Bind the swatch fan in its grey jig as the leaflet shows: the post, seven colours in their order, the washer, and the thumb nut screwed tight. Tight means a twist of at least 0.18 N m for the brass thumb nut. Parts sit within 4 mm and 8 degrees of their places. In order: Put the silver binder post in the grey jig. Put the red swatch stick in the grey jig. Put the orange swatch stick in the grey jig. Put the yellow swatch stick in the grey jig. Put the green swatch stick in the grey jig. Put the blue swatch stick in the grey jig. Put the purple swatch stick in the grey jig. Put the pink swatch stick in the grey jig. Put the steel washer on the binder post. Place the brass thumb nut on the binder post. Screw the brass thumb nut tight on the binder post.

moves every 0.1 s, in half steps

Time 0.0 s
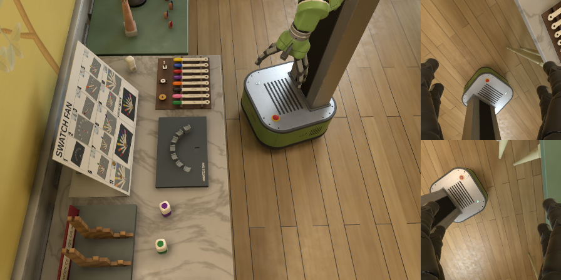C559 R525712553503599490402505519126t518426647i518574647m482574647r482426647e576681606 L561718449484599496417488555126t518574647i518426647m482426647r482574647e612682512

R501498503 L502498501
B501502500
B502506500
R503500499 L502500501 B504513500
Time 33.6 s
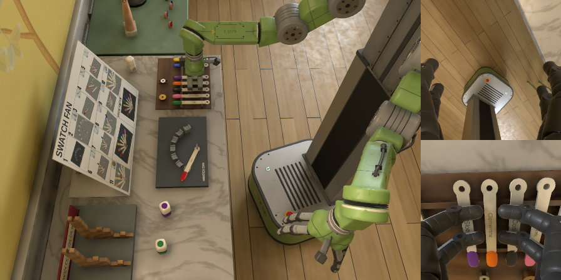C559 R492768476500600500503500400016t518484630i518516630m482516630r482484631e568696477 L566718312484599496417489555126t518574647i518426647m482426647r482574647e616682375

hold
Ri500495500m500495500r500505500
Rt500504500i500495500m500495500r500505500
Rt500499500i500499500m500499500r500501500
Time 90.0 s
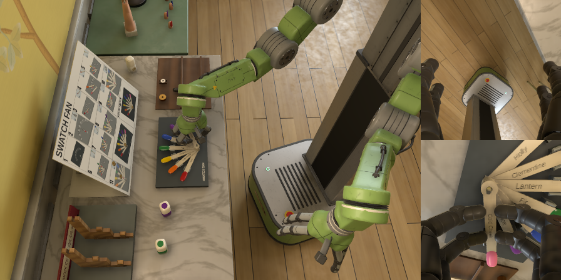C559 R490763414497600506410500456008t518488630i518512630m482512631r482487631e555697453 L566718312484599496417488555126t518574647i518426647m482426647r482574647e616683375

R502510505484500492500
hold
R501504503
R501502503500500500500
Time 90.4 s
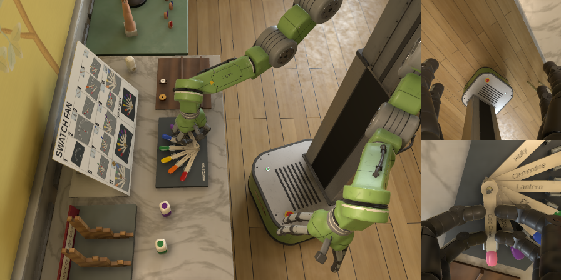C559 R490764414500600501410500457008t518488630i518512630m482512631r482487631e555698455 L566718312484599496417489555126t518574647i518426647m482426647r482574647e616683375

Rm500489494r500513492
R501502503502500501500
R502496501507500503500
R502490501515500507500
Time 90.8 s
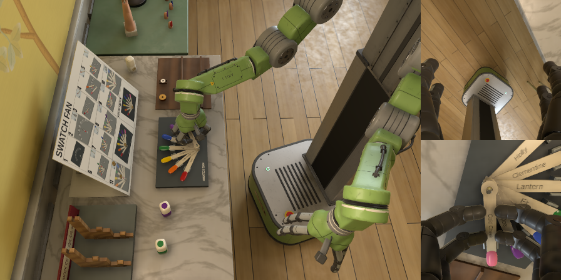C559 R490763414499600504410500457008t518488630i518512630m482512631r482488631e555698455 L566718312484599496417489555126t518574647i518426647m482426647r482574647e616683375

R503486499520500509500
R503486499517500510500
R504492500511500505500
hold
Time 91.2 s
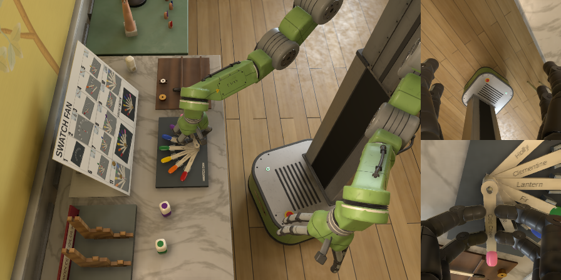C559 R490761414494599514410500457008t518488630i518512630m482512631r482488631e556697452 L566718312484599496417489555126t518574647i518426647m482426647r482574647e616683375

R501504503493500497500
R500512504484500492500
R499514506482500492500
R499510506484500492500
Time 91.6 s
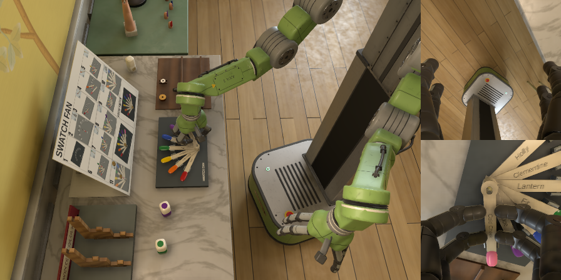C559 R490764414499600504410500457008t518488630i518512630m482512631r482488631e555698454 L565718312484599496417489555126t518574647i518426647m482426647r482574647e616683375

hold
R502500501496500498500
hold
hold
hold
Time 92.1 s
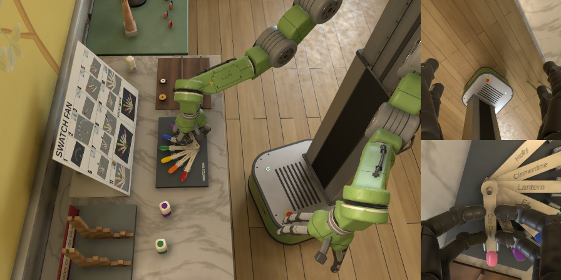C559 R490764414500600501410501457008t518488630i518512630m482512631r482488631e555698455 L566718312484599496417489555126t518574647i518426647m482426647r482574647e616683375

R501496503t500505498i500492496m500491495r500510494
Rt500502499i500497498m500497498r500504498
R501496503t500499500i500501500m500501500r500499500
R501492503t500498500
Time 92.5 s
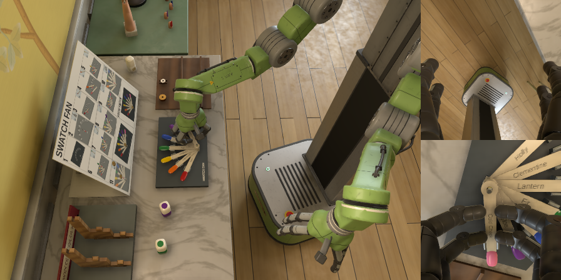C559 R490764414500600501410501457009t518487630i518512630m482512631r482487631e555698455 L566718312484599496417489555126t518574647i518426647m482426647r482574647e616683375

R500478504499498502500t500497500i500502500m500502500r500497500
R496466509497494505500t500495500i500505500m500506500r500495500
R486466529496484514500t500493500i500508500m500509500r500492500
R479474550497476521500m500507500
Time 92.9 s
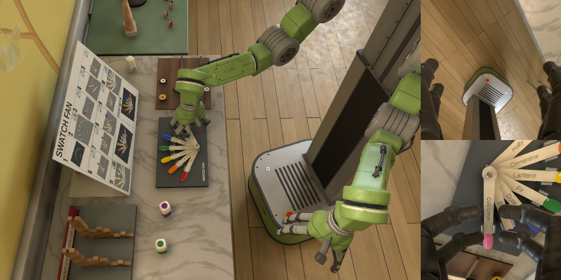C559 R488758417495600499413495452018t518482630i518516630m482517631r482483631e557699458 L566718312484599496417489555126t518574647i518426647m482426647r482574647e616683375

R474484561500472524500
R470494565502470525500
R469500567504470524500i500501500
R469502567507470523500
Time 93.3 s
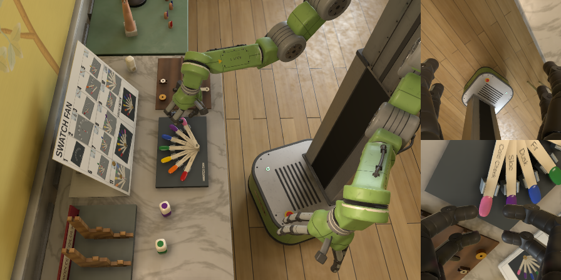C559 R481756432476597497429480432026t518479630i518521630m482521631r482479631e564703465 L566718312484599496417489555126t518574647i518426647m482426647r482574647e616683375

R469500567510468520500
R470502570513468519500
R469502572514468518500
R469502572516468514500
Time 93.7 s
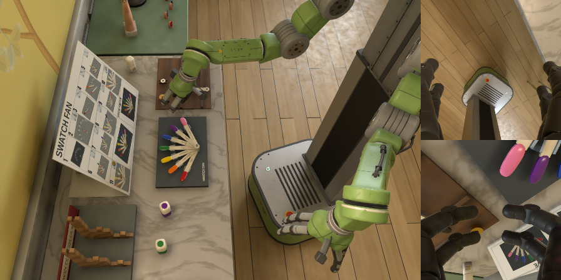C559 R474757445466594498448479417026t518479630i518521630m482521631r482479631e568705470 L566718312484599496417489555126t518574647i518426647m482426647r482574647e616683374

R467500571517468510500
R468502573519468507500
R466504573518466504500
R466504573517466501500
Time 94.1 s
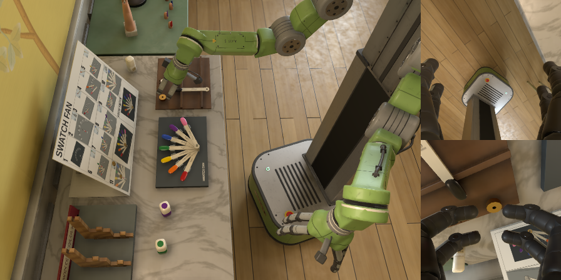C559 R465757462461592500474489404026t518479630i518521630m482521631r482479631e567704473 L566718312484599496417489555126t518574647i518426647m482426647r482574647e616683374

R466502573515466496500
R469504572515466492500
R471504568511466490500
R475504559508472488500
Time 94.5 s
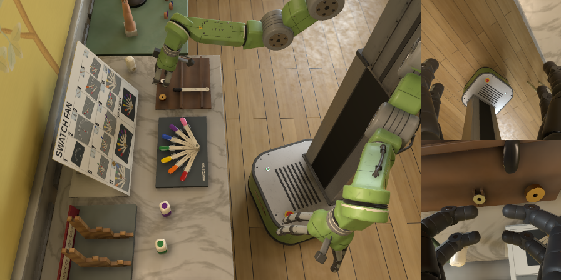C559 R459759476467594499498499400026t518479630i518521630m482521631r482479631e558702477 L565718312484599496417489555126t518574647i518426647m482426647r482574647e616683374

R486502535503484493500
R496500514
hold
R503496499502500501500
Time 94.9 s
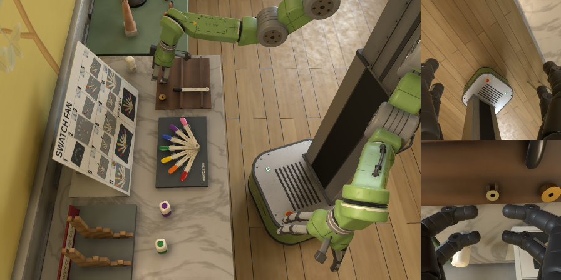C559 R457759479469595499503500400026t518479630i518521630m482521631r482479631e554700478 L565718312484599496417489555126t518574647i518426647m482426647r482574647e616683375

hold
hold
hold
hold
hold
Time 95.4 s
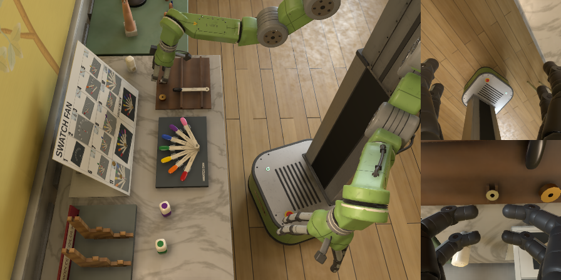C559 R457759479469595499503500400026t518479630i518521630m482521631r482479631e554700478 L565718312484599496417489555126t518574647i518426647m482426647r482574647e616683375

R503498499
hold
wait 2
R496510498500500487500
R493520497501500474500
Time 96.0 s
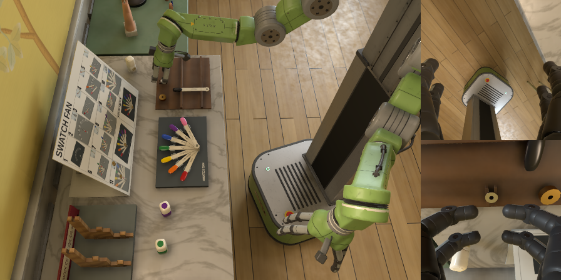C559 R457761479475597500503500400026t518479630i518521630m482521631r482479631e552699478 L566718312484599496417489555126t518574647i518426647m482426647r482574647e616683375

R490524498501500470500
R494526499501500470500
R496522498500500471500
R500520500499500478500
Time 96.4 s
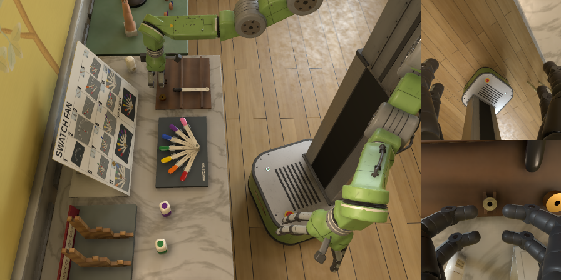C559 R456766478496600500503500400026t518479630i518521630m482521631r482479631e536690478 L565718312484599496417489555126t518574647i518426647m482426647r482574647e616683375

R504516502500500487500
R504512500
R503506499
hold
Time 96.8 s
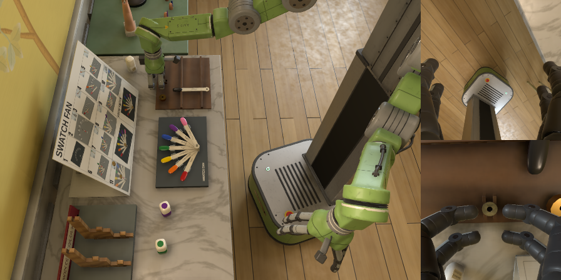C559 R456769478500600500503500400026t518479630i518521630m482521631r482479631e531686478 L566718312484599496417489555126t518574647i518426647m482426647r482574647e616683375

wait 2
Rt500505500i500495500m500495500r500505500
hold
Rt500505500i500495500m500495500r500505500
Rt500503500i500495500m500494500r500505500
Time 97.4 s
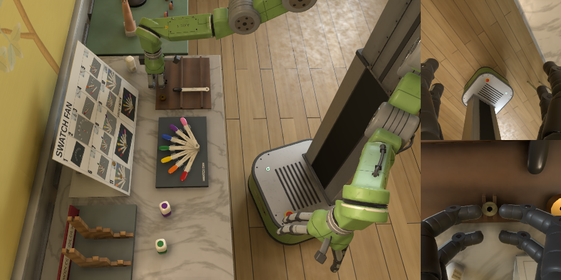C559 R456769478500600500503500400018t518483630i518517631m482517631r482482631e531686478 L565718312484599496417489555126t518574647i518426647m482426647r482574647e616683375

Rt500502500i500495500m500495500r500505500
Rt500502500i500495500m500495500r500505500
Rt500500501i500500501m500494500r500505500
Rt500498500i500501500m500494500r500505500
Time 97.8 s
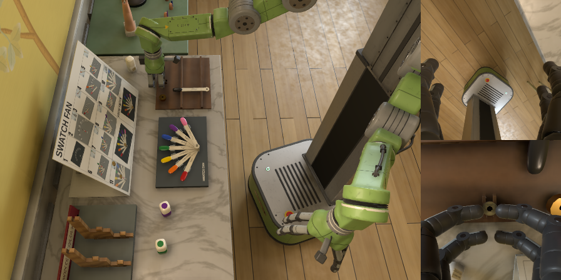C559 R456769478500600500503500400013t518485631i518514631m482511631r482488631e531686478 L566718312484599496417489555126t518574647i518426647m482426647r482574647e616683375

R504500502m500494500r500505500
Rm500495500r500505500
Rt500503500i500497499m500498499r500502499
Rt500506498i500493497m500496496r500504496
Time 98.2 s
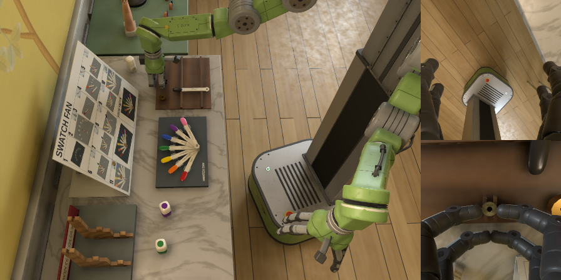C559 R456769479500600500503500400015t518484631i518514631m482506632r482493631e531686478 L565718312484599496417489555126t518574647i518426647m482426647r482574647e616683375

Rt500506500i500495500m500498499r500503499
Rt500502499i500498499m500496499r500503499
Rt500503498i500495497m500494497r500506497
R503494499
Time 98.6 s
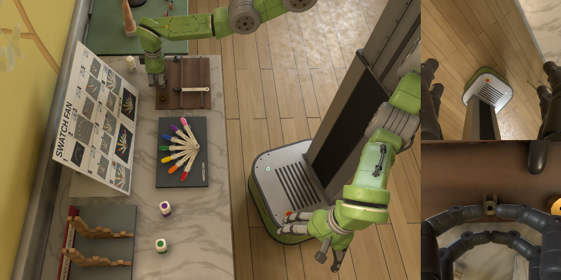C559 R456769479500600500503500400012t518486631i518513631m482505631r482493631e531686478 L566718312484599496417489555126t518574647i518426647m482426647r482574647e616683375

R503478499
R503460495501500507500r500506497
R509444486500500520500
R522442466498500528500
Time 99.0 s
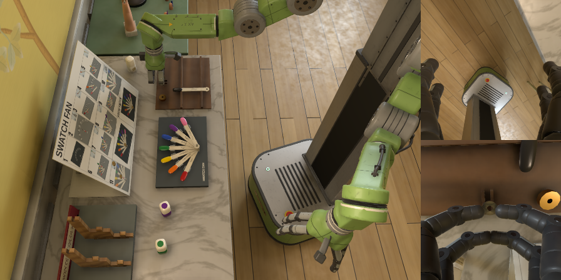C559 R457762477494600500503500400011t518486631i518513631m482505630r482493630e538690477 L565718312484599496417489555126t518574647i518426647m482426647r482574647e616683375

R534448441497500534500
R542464420496500533500
R545480408492500527500
R544490406490498522500
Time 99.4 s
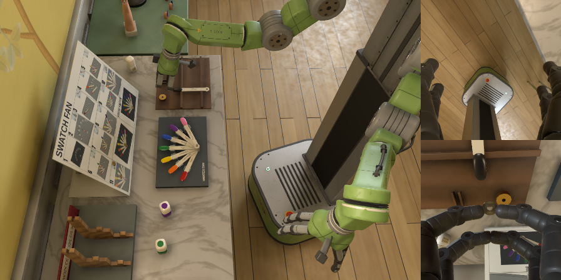C559 R464754462472596497503498400011t518486631i518513630m482505630r482493630e558700473 L566718312484599496417489555126t518574647i518426647m482426647r482574647e616683375

R543496408489498515500
R545498408488498508500
R543500408488498501500
R543500408492498494500
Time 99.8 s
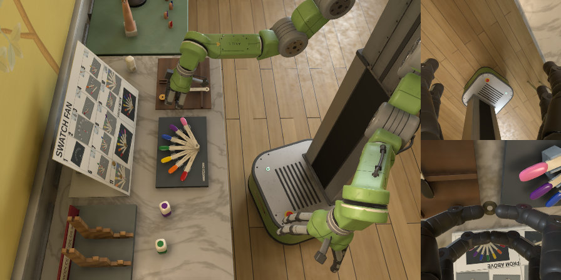C559 R473753442465593490505491401011t518486631i518513630m482505630r482493630e568704471 L565718312484599496417489555126t518574647i518426647m482426647r482574647e615683374

R541500407495498487500
R542500405498498481500
R539500406502498477500
R538504409506498472500
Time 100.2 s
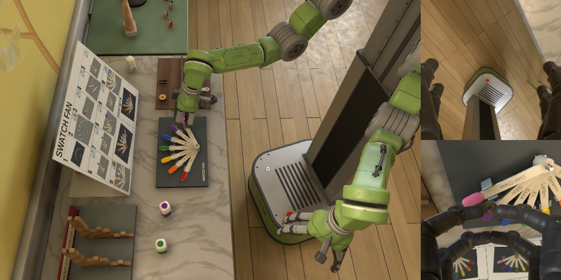C559 R481753424475596488504489401011t518486631i518513630m482505630r482493630e564701464 L566718312484599496417489555126t518574647i518426647m482426647r482574647e615683375

R534508417512500470500
R529512432514500471500
R524514449513500477500
R516518470509500485500
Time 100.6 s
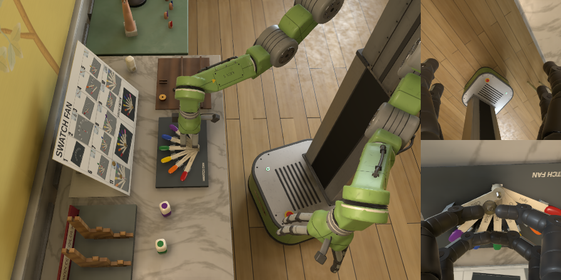C559 R489757407496600498503499400011t518486630i518513630m482505630r482493630e554695452 L565718312484599496417489555126t518574647i518426647m482426647r482574647e616683375

R509518485
R504514495
R504506502498500499500
hold
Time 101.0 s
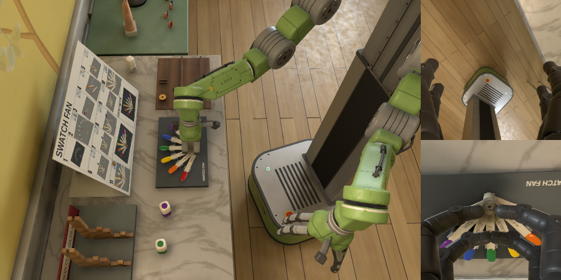C559 R490760404500600500503500400011t518486630i518513630m482505630r482493630e552694450 L566718312484599496417489555126t518574647i518426647m482426647r482574647e616683375

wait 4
R501498503
hold
hold
R501502503
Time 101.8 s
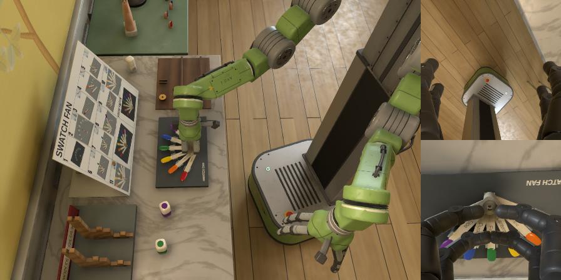C559 R490759404500600500503500400011t518486630i518513630m482505630r482493630e552694450 L566718312484599496417489555126t518574647i518426647m482426647r482574647e616683375

R499504502
R499506502
R501506503
R503508504
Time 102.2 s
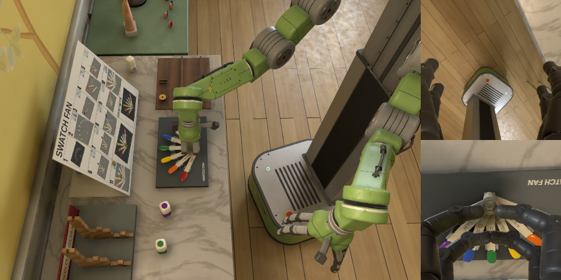C559 R490761404500600500503500400011t518486630i518513630m482505630r482493630e552694450 L566718312484599496417489555126t518574647i518426647m482426647r482574647e616683375

R503510504
R501508503
R502506501
R502506501
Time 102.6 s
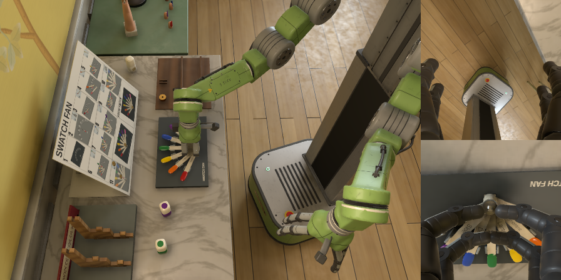C559 R490763404500600500503500400011t518486630i518513630m482505630r482493630e552694450 L566718312484599496417489555126t518574647i518426647m482426647r482574647e616683375

hold
hold
R501500503
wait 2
R501498503i500497499m500496498r500504498
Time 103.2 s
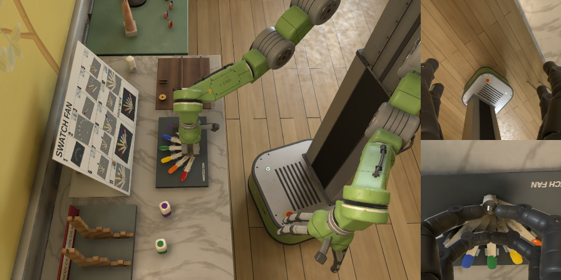C559 R490764405500600500503500400011t518486630i518513630m482505630r482493630e552694450 L566718312484599496417489555126t518574647i518426647m482426647r482574647e616683375

R501496503t500501499i500499499m500498499r500502499
R502494501t500499500i500501500m500501500r500499500
R501492503t500498500m500501500r500499500
R499480506499500502500t500497500i500503500m500502500r500498500
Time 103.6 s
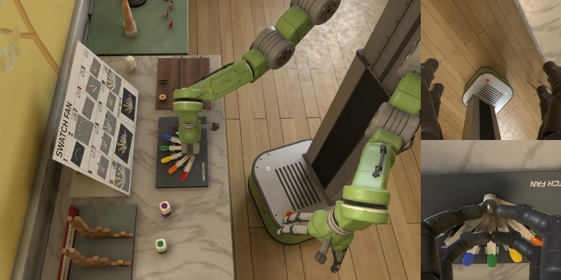C559 R490762405500600500503500400013t518485630i518514630m482506631r482492631e552694450 L566718312484599496417489555126t518574647i518426647m482426647r482574647e616683375

R493466515497500505500t500496500i500505500m500505500r500494500
R481466535492500518500t500492501i500509500m500514500r500487500
R470476559489500528500t500490501i500511501m500517500r500485500
R463488580488500534500t500494500i500507500
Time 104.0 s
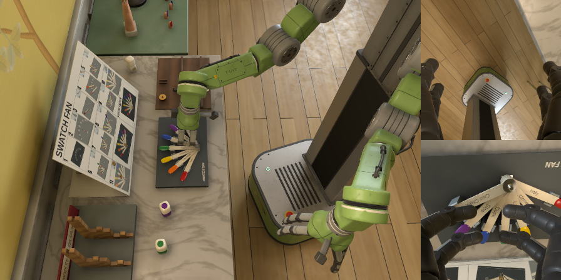C559 R484756413485599494503494400031t518476631i518523631m482520631r482480631e558698457 L566718312484599497417488555126t518574647i518426647m482426647r482574647e616683375

R456496590490500535500i500503500
R452504594496502531500
R449508595501502527500t500501500
R447510595504502520500
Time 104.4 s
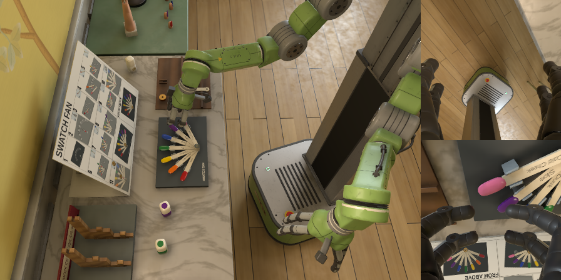C559 R473757433465593491504492400033t518475631i518525631m482525631r482476631e566703467 L566718312484599496417489555126t518574647i518426647m482426647r482574647e616683374

R449510595508502512500
R447510595509502504500
R450512594511500496500
R456510581510500489500
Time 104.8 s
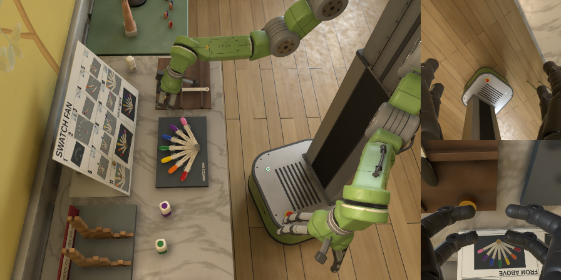C559 R462760453465593497504498400033t518476631i518525631m482525631r482476631e561703471 L566718312484599496417488555126t518574647i518426647m482426647r482574647e616683374

R466508564506502487500
R481502535
R496500514502500496500
hold
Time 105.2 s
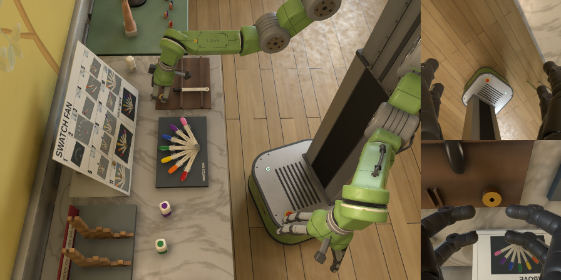C559 R458761459469595499503500400033t518476631i518525631m482525631r482476631e554700472 L565718312484599496417489555126t518574647i518426647m482426647r482574647e616683375

hold
hold
hold
hold
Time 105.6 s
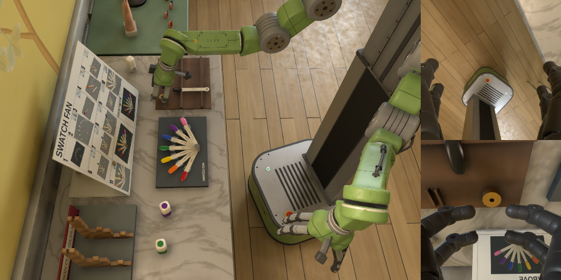C559 R458761459470595499503500400033t518476631i518525631m482525631r482476631e554700472 L566718312484599496417489555126t518574647i518426647m482426647r482574647e616683375

R501500498
hold
hold
hold
R499510502501500489500
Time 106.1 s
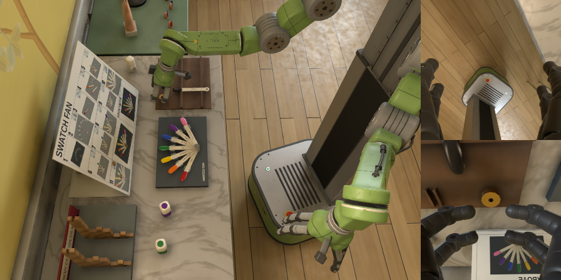C559 R458761459470595499503500400033t518476631i518525631m482525631r482476631e554700472 L566718312484599496417489555126t518574647i518426647m482426647r482574647e616683375

R496520500500500476500
R492522498501500470500
R494522499501500470500
R497522501500500471500
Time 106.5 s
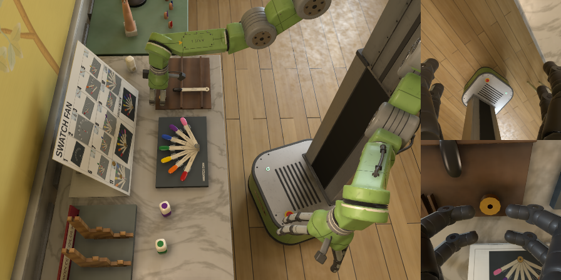C559 R457766458489599500503500400033t518476631i518525631m482525631r482476631e540693470 L565718312484599496417489555126t518574647i518426647m482426647r482574647e616683375

R500520500500500476500
R503516499
R504512500500500496500
hold
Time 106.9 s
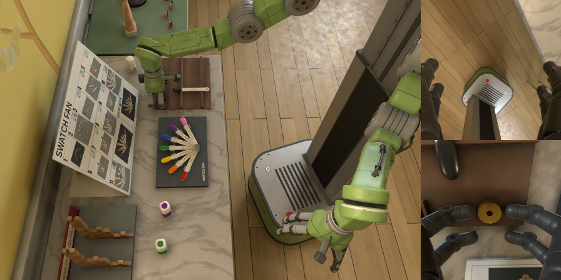C559 R458770458500600500503500400033t518476631i518525631m482525631r482476631e531686469 L565718312484599496417489555126t518574647i518426647m482426647r482574647e616683375

hold
R502500501
hold
hold
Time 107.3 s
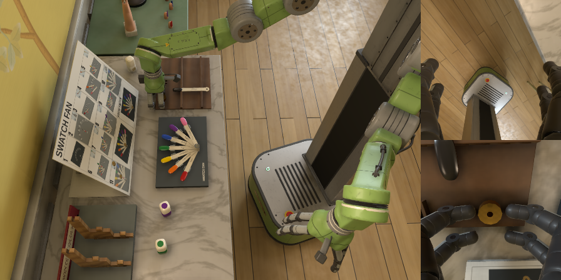C559 R458771458500600500503500400033t518476631i518525631m482525631r482476631e531686469 L566718312484599496417489555126t518574647i518426647m482426647r482574647e616683375

Rt500503500i500497500m500497500r500503500
Rt500505500i500495500m500495500r500505500
Ri500495500m500495500r500505500
Rt500503500i500495500m500495500r500505500
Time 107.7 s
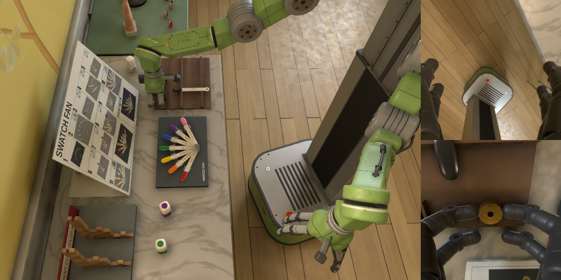C559 R458771458500600500503500400024t518480631i518520631m482520631r482480631e531686469 L566718312484599496417489555126t518574647i518426647m482426647r482574647e616683375

Rt500502500i500495500m500495500r500505500
Rt500497500i500500499m500495500r500505500
Ri500501500m500495500r500505500
Rm500495500r500505500
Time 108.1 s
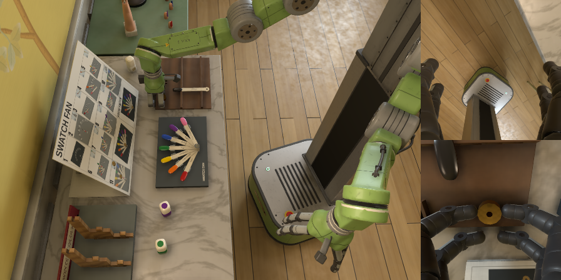C559 R457771458500600500503500400026t518478631i518520631m482515631r482486631e531686469 L565718312484599496417489555126t518574647i518426647m482426647r482574647e616683375

Rm500495500r500505500
Rm500495500r500505500
Rm500495500r500505500
Rm500495500r500505500
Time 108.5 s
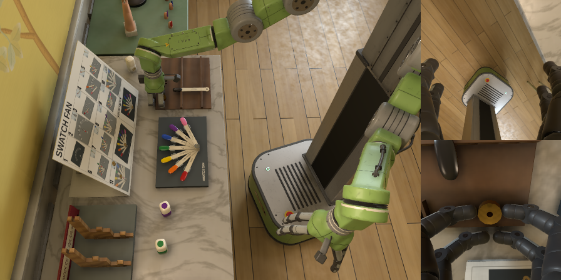C559 R457771458500600500503500400027t518477631i518520631m482509631r482491631e531686469 L565718312484599496417489555126t518574647i518426647m482426647r482574647e616683375

Rm500495500r500505500
Rt500506499i500496498m500497498r500503498
Rt500509498i500491497m500494496r500506496
Rt500508500i500495500m500497499r500503499
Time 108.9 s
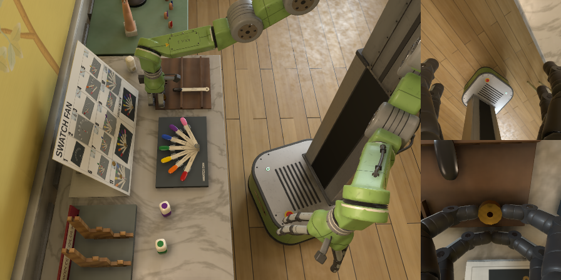C559 R457771458500600500503500400021t518481631i518519630m482506630r482494630e531686469 L565718312484599496417489555126t518574647i518426647m482426647r482574647e616683375

Rt500503499i500498499m500497499r500503499
Rt500505498i500493497m500493497r500506497
R504498502t500507495i500489493m500489493r500510493
Rt500507496i500488494r500511493
